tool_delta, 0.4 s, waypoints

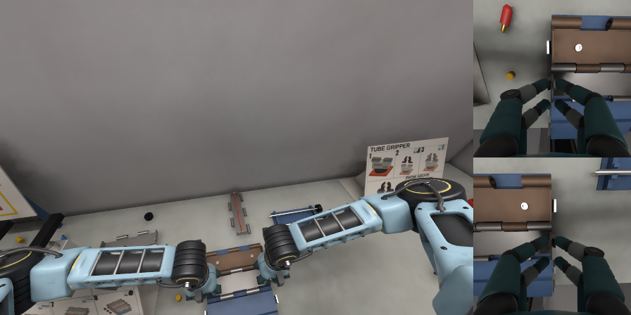R 104 621 160, 2 100 0, 99 -2 17, 7, tips 19 -12 131, 19 11 131, -19 11 131, -19 -12 131. L -92 623 125, 3 100 0, 98 -3 17, 7, tips 19 12 130, 19 -11 131, -19 -11 131, -19 12 131. Base. Camera 710, 0 66 75, 100 0 0

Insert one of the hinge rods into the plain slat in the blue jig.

R501500478500500500507t500497500i500504500m500504500r500496500 L500500479502500500506t500502501i500496499m500496499r500504499 B501500499
